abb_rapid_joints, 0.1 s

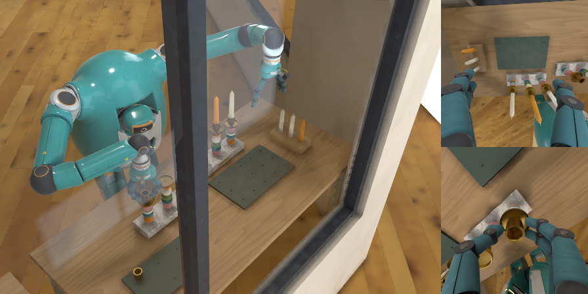R joints 75 58 -57 123 87 -97 -159, 369 -155 174, 0 0 -100, -53 -85 0, 34, tips 0 -26 146, 12 25 147, -12 25 147. L joints 94 81 -52 89 -76 115 -56, 445 367 394, 0 0 -100, 0 -100 0, 126, tips 0 75 145, 12 -74 147, -12 -74 147. Torso joints 479. Base. Camera 1395 -740 1432, -55 50 -67, 67 74 1
T_ROB_R: MoveAbsJ [75.2,58.4,-57.1,122.7,87.4,-96.8,-159.2], vmax, fine, tool0;
T_ROB_R: g_MoveTo 34.4;
T_ROB_R: Set_thumb [0.0,-26.4,145.6];
T_ROB_R: Set_index [11.5,25.3,147.1];
T_ROB_R: Set_middle [-11.5,24.9,146.8];
T_ROB_L: MoveAbsJ [93.8,80.9,-51.8,88.9,-76.3,115.1,-55.5], vmax, fine, tool0;
T_ROB_L: g_MoveTo 126.1;
T_ROB_L: Set_thumb [0.0,75.1,145.4];
T_ROB_L: Set_index [11.5,-74.1,146.5];
T_ROB_L: Set_middle [-11.5,-74.1,146.5];
Set_torso [479.3];
Set_base [0.0,0.0,0.0];

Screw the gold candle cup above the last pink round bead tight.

T_ROB_R: MoveAbsJ [75.2,58.4,-57.1,122.7,87.4,-96.8,-159.1], vmax, fine, tool0;
T_ROB_R: g_MoveTo 32.8;
T_ROB_R: Set_thumb [0.0,-23.8,145.6];
T_ROB_R: Set_index [11.5,22.3,147.1];
T_ROB_R: Set_middle [-11.5,22.5,146.8];
Set_base [0.0,-0.2,0.0];
